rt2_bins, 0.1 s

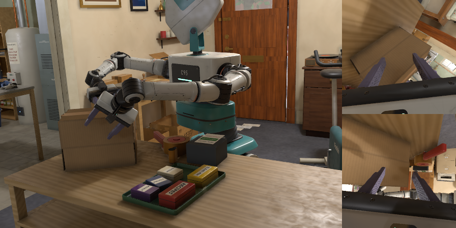R 459 -94 153, 6 88 -46, -100 8 4, 80. L 640 153 168, 12 -80 -59, 71 -34 61, 80. Base. Camera 1144 1340 517, -55 -80 -24, -82 57 -6

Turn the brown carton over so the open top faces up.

0 138 128 126 137 144 111 96 126 126 125 129 130 126 96 128 128 128
